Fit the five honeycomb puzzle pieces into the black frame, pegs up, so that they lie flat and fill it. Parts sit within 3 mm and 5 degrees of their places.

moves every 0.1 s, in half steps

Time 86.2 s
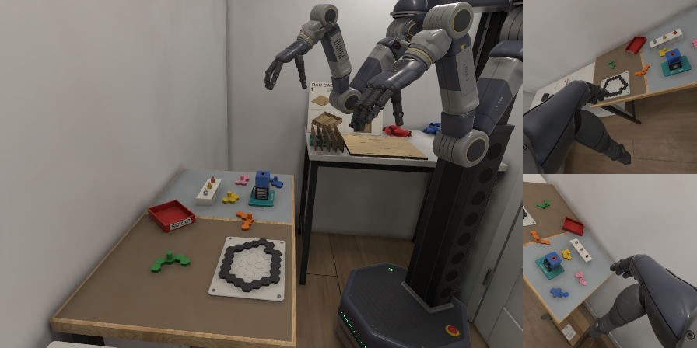C523 R522530502501600499405500470096t515488623i521606624m504606625r487607622l472604602e578543534 L567538419500600500595500530096t515512623i521394624m504394625r487393622l472396602e627554433

R502498501 L502498501
B502501501
B508505503
B515510507
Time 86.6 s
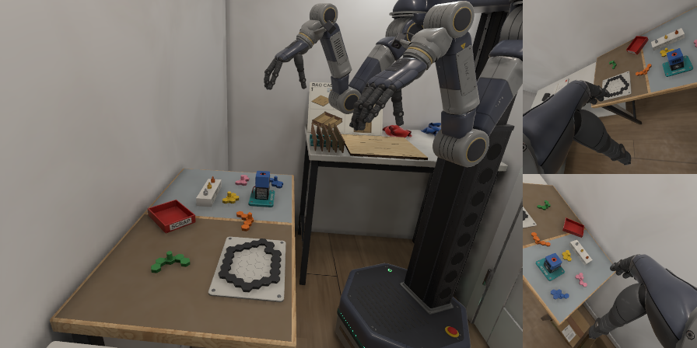C523 R521529500500600499405500469096t515488623i521606624m504606625r487607622l472604602e577543533 L566537417500600500595500531096t515512623i521394624m504394625r487393622l472396602e626554431

B523514510
B530519513
B536523516
B541526518
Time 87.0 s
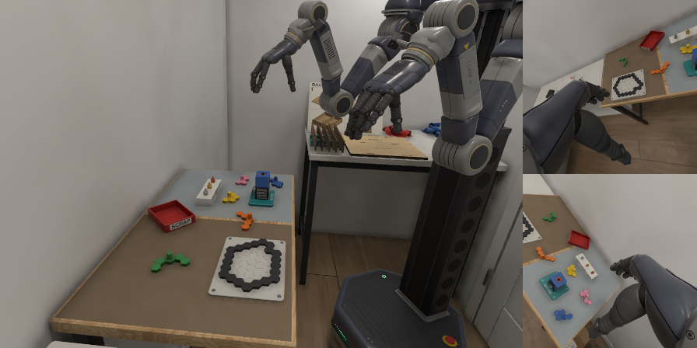C523 R510530480501600499406501465096t515488623i521606624m504606625r487607622l472604602e566543518 L558538399500600500594500535096t515512623i521394624m504394625r487393622l472396602e619554418

L504500499 B545529520
B549532522
B552534524
B553534524
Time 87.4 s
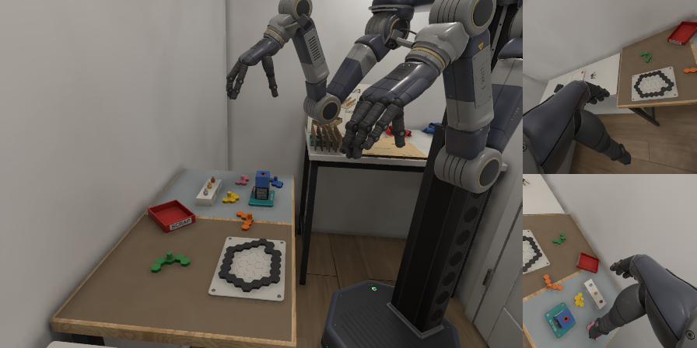C523 R497530453501600499409500459096t515488623i521606624m504606625r487607622l472604602e549543491 L551538376500600500591500541096t515512623i521394624m504394625r487393622l472396602e609554396

B553534524
B553534524
R505498504 B552534523
B549532521
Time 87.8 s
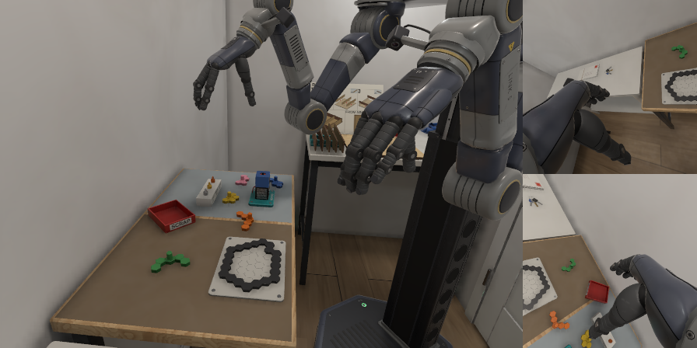C523 R482530415501600500412501452096t515488623i521606624m504606625r487607622l472604602e533543461 L542538342500600501588500548096t515512623i521394624m504394625r487393622l472396602e599554370

B544529520
B540525518
B535522516
B528518513
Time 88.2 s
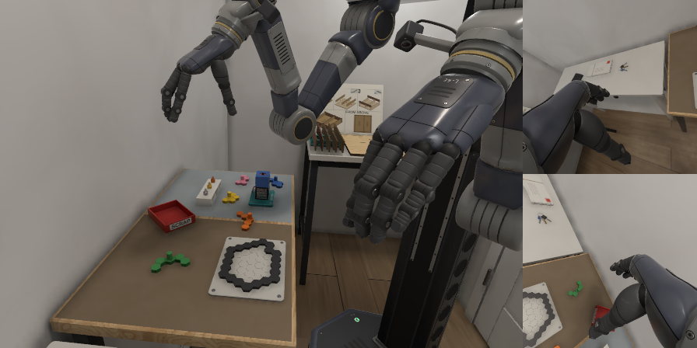C523 R474530389501600500415501447096t515488623i521606624m504606625r487607622l472604602e522543437 L538538320500600501585500553096t515512623i521394624m504394625r487393622l472396602e593554350

B521513509
B514509506
B507504503
hold
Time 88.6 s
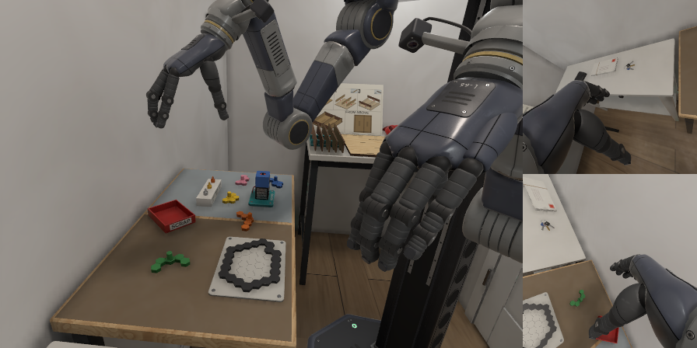C523 R472530382501600500416501446096t515488623i521606624m504606625r487607622l472604602e518543428 L537538313500600501584500554096t515512623i521394624m504394625r487393622l472396602e591554342

hold
hold
hold
hold
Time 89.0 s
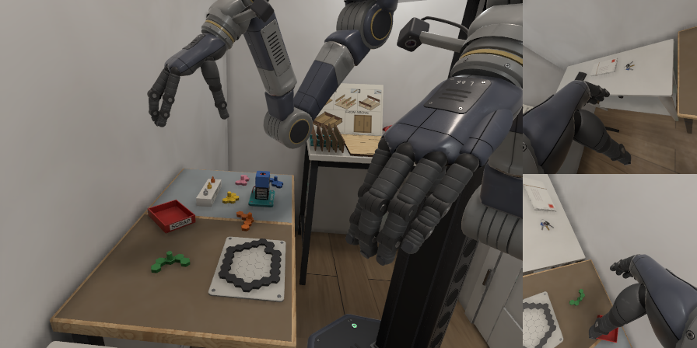C523 R472530383501600500416501446096t515488623i521606624m504606625r487607622l472604602e518543428 L537538314500600500584500554096t515512623i521394624m504394625r487393622l472396602e591554343

hold
hold
hold
hold
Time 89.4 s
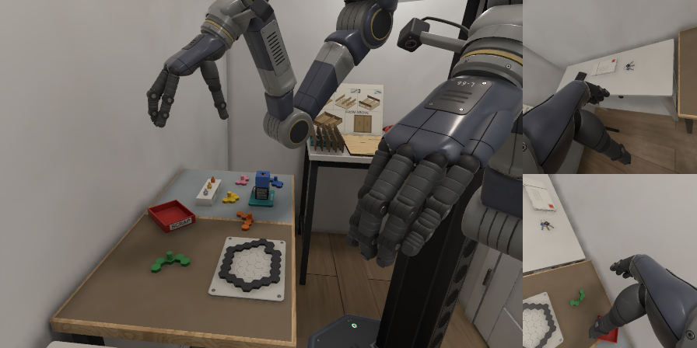C523 R472530383501600500416500446096t515488623i521606624m504606625r487607622l472604602e518543428 L537538314500600500584500554096t515512623i521394624m504394625r487393622l472396602e591554343

hold
R502492501e500492500 L502492501e500492500
R502478501e500478500 L502478501e500478500
R502462501e498464499 L502462501e498464499
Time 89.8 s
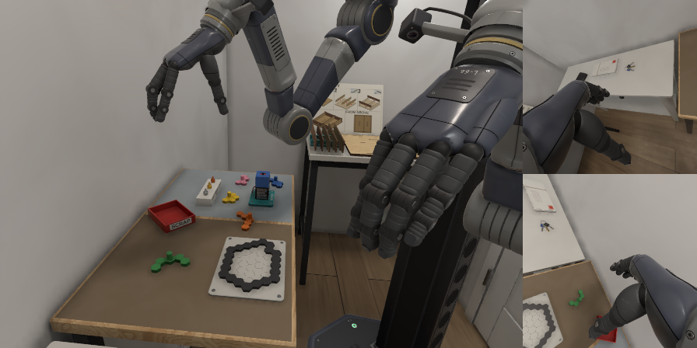C523 R472526382501600500416501446096t515488623i521606624m504606625r487607622l472604602e518541428 L537534313500600501584500554096t515512623i521394624m504394625r487393622l472396602e591551342

R501452502e497456497 L501452502e495456496
R501450502e495454496 L501450502e493454494
R502454501e497456497 L502454501e495456496
R502464501e501462502 L502464501e503462503
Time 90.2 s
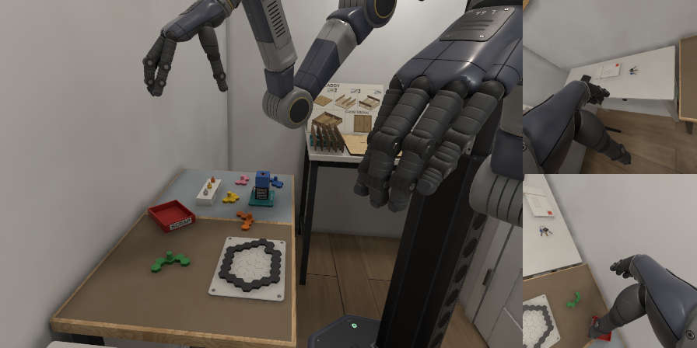C523 R472516382501600500416501446096t515488623i521606624m504606625r487607622l472604602e517531428 L537524314500600500584500554096t515512623i521394624m504394625r487393622l472396602e590542342

R502480501e507476504 L502482501e510476507
hold
hold
L501498502
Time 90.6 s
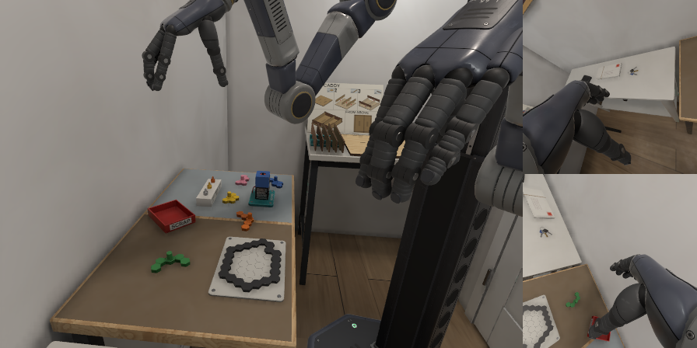C523 R472515382501600500416500446096t515488623i521606624m504606625r487607622l472604602e518528428 L537523314500600501584500554096t515512623i521394624m504394625r487393622l472396602e591539343

hold
hold
R503498503m500497500
Ri498500500m500480498r500487501l500497502
Ri496500500m501453483r500460494l502476507
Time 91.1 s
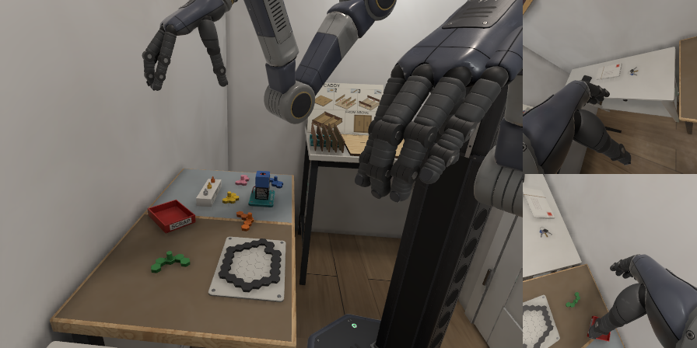C523 R472515383501600500416501446096t515488623i521606624m504601625r487604622l472604603e518528428 L537523314500600500584500554096t515512623i521394624m504394625r487393622l472396602e591539343

Ri495500500m502444459r502439468l506444494
Rm502459454r503448451l507438465
Ri498500500m501483466r502474452l505460454
Rr501495473l502489463
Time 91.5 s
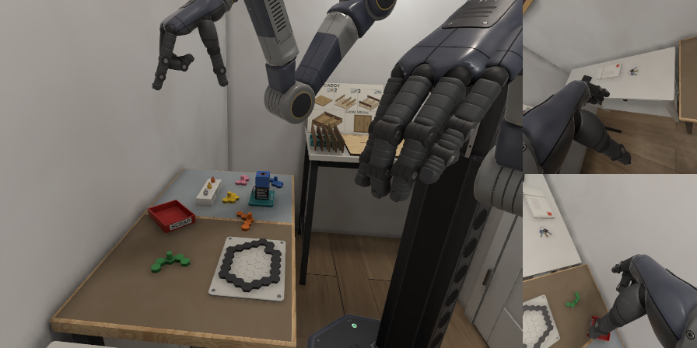C523 R472515383501600500416501446071t515488623i516604624m506544579r490540577l479537576e518528428 L537523314500600500584500554096t515512623i521394624m504394625r487393622l472396602e591539343

Rr500500490l500501487
R502500501t500501500i499498500r500500497l500502494
R500512500500502500500t500510501i499490501
R496528501500508500500t500512501i500489501
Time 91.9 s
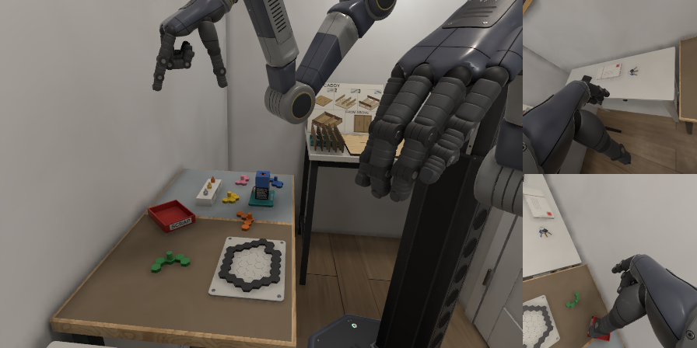C523 R472516382501600500415501447067t515490624i515601625m506543575r490540566l478539560e519529429 L537523314500600500584500554096t515512623i521394624m504394625r487393622l472396602e591539343

R491548502500514500500t500515501i500485501
R487566501500518500500t500513500i500486500
R485576500499520502500t500513500i500487500
R485578502499520502500t500513500i500489500
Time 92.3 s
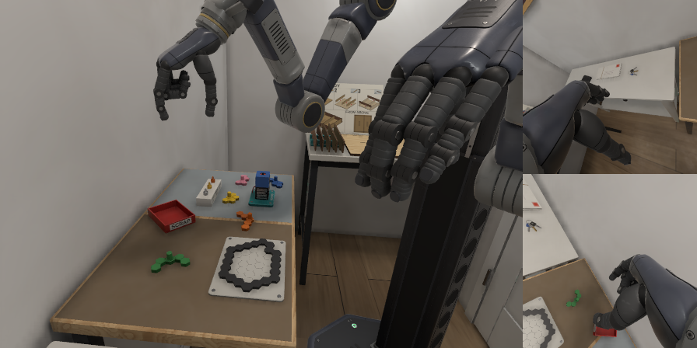C523 R469530382501600500409501458040t515508624i515583625m506543575r490540566l478539559e526535432 L537523314500600501584500554096t515512623i521394624m504394625r487393622l472396602e591539343

R485578502500520500500i500492500m501500499
R485576502500520500500t500499500i500499500
R485576502499520502500t500502500i500499500
R485576502499520502500t501513498i502485498m500500499r500500499l501500499
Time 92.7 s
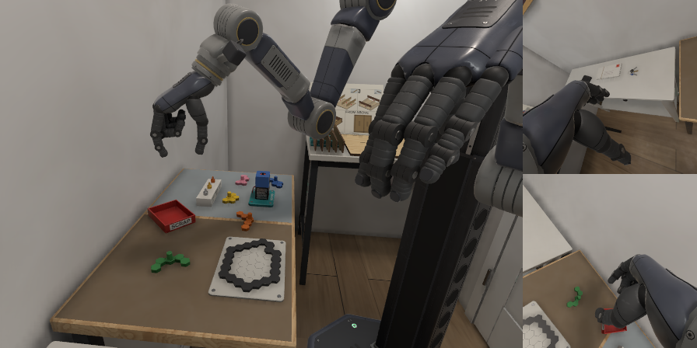C523 R465547382501600500404501472032t515514624i515578625m507543574r490540566l478539559e534540436 L537523314500600500584500554096t515512623i521394624m504394625r487393622l472396602e591539343

R485576500499520502500t499500500i500499500l501500500
R484574500499520502500t500499500m500500501r500500501
R485564500500518500500t499495501r500500501
R489546501500512500500
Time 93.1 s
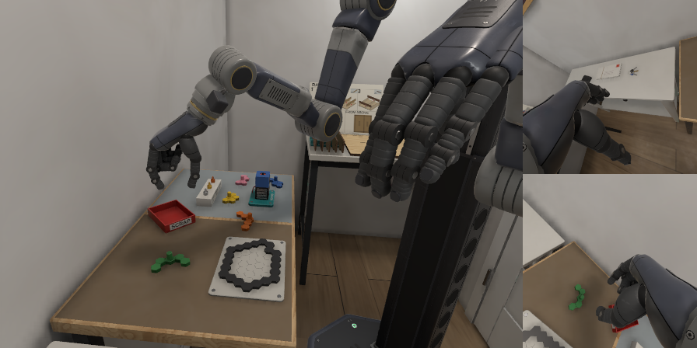C523 R461564382501600500401501487028t515517624i515576625m507543574r490540566l479539559e538542438 L537523314500600500584500554096t515512623i521394624m504394625r487393622l472396602e591539343

R496526501499508502500
hold
hold
hold
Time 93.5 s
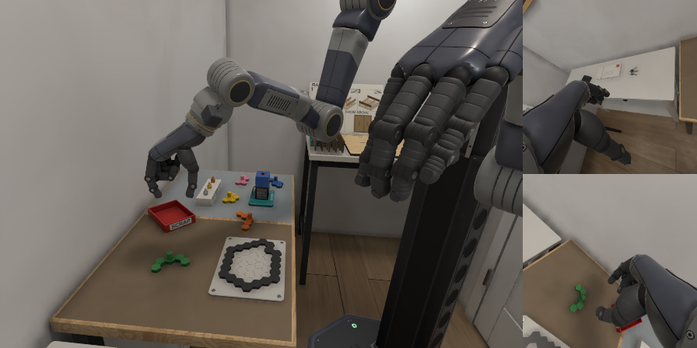C523 R460567382500600499400500491028t515517625i515577625m507543575r490540566l479539559e538542438 L537523314500600500584500554096t515512623i521394624m504394625r487393622l472396602e591539343

R501498502
hold
R501498502
R503496503
hold
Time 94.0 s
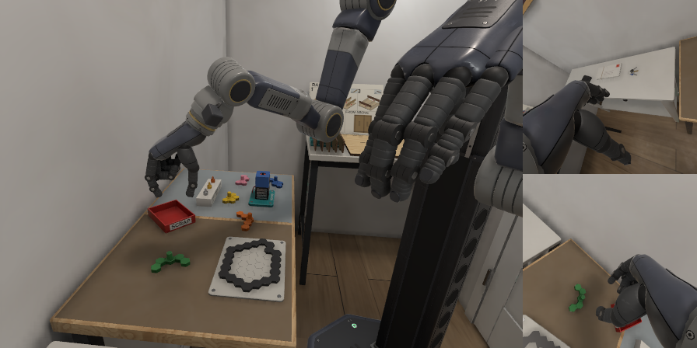C523 R461567382500600499400500490028t515517625i515577625m507543575r490540566l479539559e539542438 L537523314500600501584500554096t515512623i521394624m504394625r487393622l472396602e591539343

hold
R498518501500506500500t500503500i500499500
R494540500500512500500t500506500i500495500
R492560500500518500500t500506500
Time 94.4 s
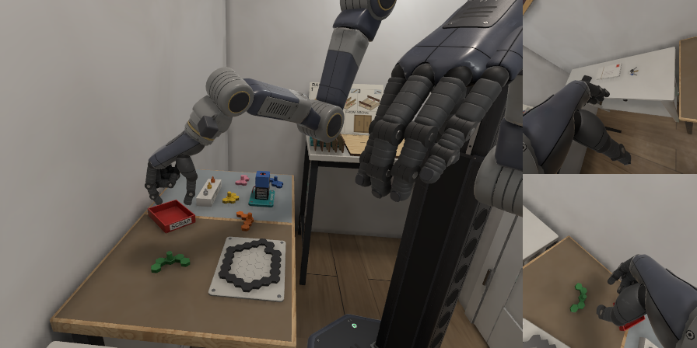C523 R460571382500600499400500495025t515519625i515575625m507543575r490540566l479539559e539542438 L537523314500600500584500554096t515512623i521394624m504394625r487393622l472396602e591539343

R488576499500524500500i500495500
R487584501500526500500t500505499i500496499m500500499
R487582501500526500500t501513497i501488498m500500497r500501498l500500498
R489566501500522500500t500503499i500497500m499500500r500501500l500499500
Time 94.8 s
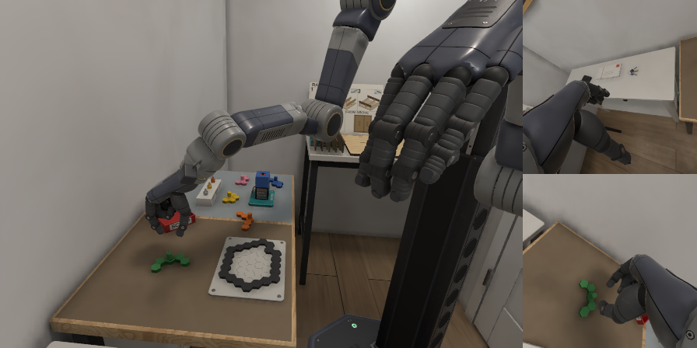C523 R456591381501600500401501516009t515530623i516565624m507543573r490540565l479539559e538541435 L537523314500600500584500554096t515512623i521394624m504394625r487393622l472396602e591539343

R494544500499514502500t500497501i500502501l500500501
R500522500499508502500i499506501m500500502r500500501l500500501
R502506501t500495501
hold
R501498502
